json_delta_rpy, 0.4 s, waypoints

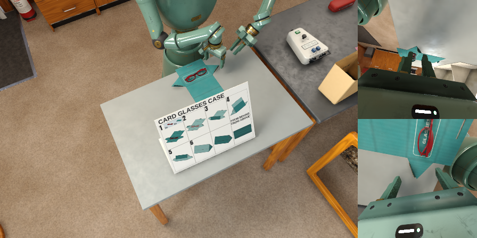R 375 -12 54, 4 1 -100, -92 -39 -4, 90. L 373 109 73, 1 -70 -71, 100 1 0, 24. Base. Camera 1178 -553 1201, -45 17 -88, 45 89 -6

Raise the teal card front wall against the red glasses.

{"right": {"position": {"x": -20.0, "y": -32.9, "z": 11.7}, "rotation": {"roll": 1.5, "pitch": -5.3, "yaw": -11.7}, "grip": 1.00}, "left": {"position": {"x": 3.3, "y": -36.4, "z": -8.5}, "rotation": {"roll": 1.0, "pitch": -0.2, "yaw": 11.0}}}
